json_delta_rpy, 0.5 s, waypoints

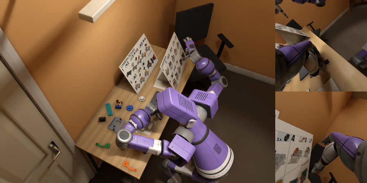R 447 -599 239, 42 -49 -77, 50 -58 64, 96, tips 15 -12 123, 21 106 124, 4 106 125, -13 107 122. L 338 -65 18, 0 0 -100, 9 100 0, 12, tips 17 -28 107, 18 -66 108, 6 -43 75, -10 -40 66. Base. Camera -19 699 1495, 34 -47 -82, -82 -57 -2

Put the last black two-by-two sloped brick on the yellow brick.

{"right": {"position": {"x": 0.0, "y": 0.0, "z": 0.1}, "thumb": {"thumb_x": -0.1, "thumb_y": 0.1, "thumb_z": 0.0}, "index": {"index_x": 0.0, "index_y": -0.1, "index_z": 0.0}, "middle": {"middle_x": 0.0, "middle_y": -0.1, "middle_z": 0.0}, "ring": {"ring_x": 0.0, "ring_y": -0.1, "ring_z": 0.0}}, "left": {"position": {"x": -9.7, "y": 2.9, "z": -19.4}, "rotation": {"roll": 0.0, "pitch": -0.1, "yaw": -0.6}, "grip": 0.13, "thumb": {"thumb_x": 0.0, "thumb_y": 0.7, "thumb_z": 0.2}, "index": {"index_x": -0.3, "index_y": 0.5, "index_z": 0.2}, "middle": {"middle_x": -0.1, "middle_y": 0.0, "middle_z": -0.3}, "ring": {"ring_x": 0.0, "ring_y": 0.1, "ring_z": 0.0}}}
